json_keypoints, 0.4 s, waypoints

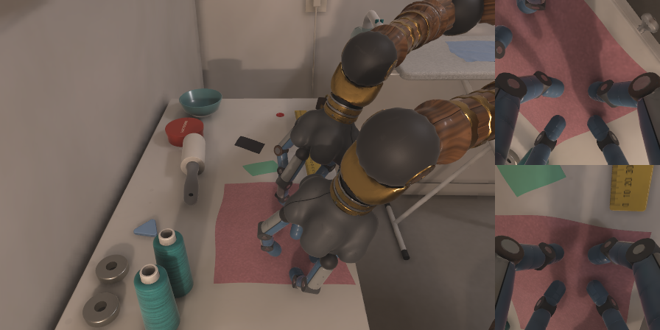R 839 -69 24, 34 1 -94, -68 69 -24, 48, tips 0 -36 179, 32 -1 177, -2 32 177, -36 0 179. L 846 87 26, 31 -29 -90, -95 -7 -30, 47, tips 0 31 177, 36 0 179, 0 -36 179, -33 -1 178. Camera 887 519 504, 7 -81 -58, -100 -6 -3
{"right": {"points": [797.4, -70.0, 136.3, 861.9, -92.6, 31.9, 815.4, -45.5, 15.3], "thumb": [0.0, -35.9, 178.6], "index": [31.7, -1.3, 177.3], "middle": [-1.5, 32.0, 177.3], "ring": [-35.9, 0.0, 178.8]}, "left": {"points": [809.2, 122.8, 135.0, 814.5, 85.0, 16.4, 878.3, 89.9, 36.6], "thumb": [0.0, 31.2, 177.4], "index": [35.5, 0.0, 178.7], "middle": [0.0, -35.5, 178.7], "ring": [-33.5, -1.5, 178.1]}}

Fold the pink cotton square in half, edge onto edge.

{"right": {"points": [761.2, -72.0, 132.9, 828.8, -100.0, 29.8, 776.0, -43.7, 10.6], "thumb": [0.0, -36.0, 178.6], "index": [43.6, 4.5, 181.9], "middle": [4.3, 42.8, 181.9], "ring": [-36.2, 0.0, 178.5]}, "left": {"points": [778.7, 120.5, 130.8, 776.3, 82.7, 9.8, 853.8, 86.1, 34.7], "thumb": [0.0, 45.9, 182.1], "index": [35.4, 0.0, 179.3], "middle": [0.0, -35.4, 179.3], "ring": [-40.5, 3.6, 181.1]}}
